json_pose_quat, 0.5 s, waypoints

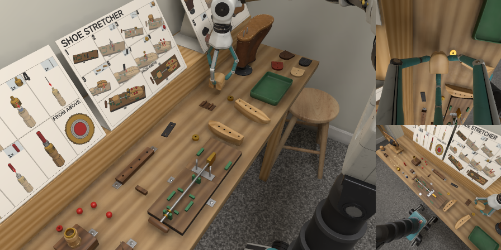R 541 -402 100, 1 0 -100, -90 43 -1, 52, tips 0 -31 199, 28 17 199, -28 17 199. Base. Camera 125 551 835, 36 -62 -69, -87 -50 0
{"arm": {"position": [0.541, -0.402, 0.100], "rotation": [0.002, -0.533, 0.846, -0.003], "gripper": 0.052, "thumb": [0.000, -0.031, 0.199], "index": [0.028, 0.017, 0.199], "middle": [-0.028, 0.017, 0.199]}, "base": [0.000, 0.000, 0.000]}

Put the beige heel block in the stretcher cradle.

{"arm": {"position": [0.503, -0.247, 0.106], "rotation": [0.000, -0.838, 0.545, 0.000], "gripper": 0.037, "thumb": [0.000, -0.015, 0.195], "index": [0.007, 0.004, 0.194], "middle": [-0.007, 0.004, 0.193]}}
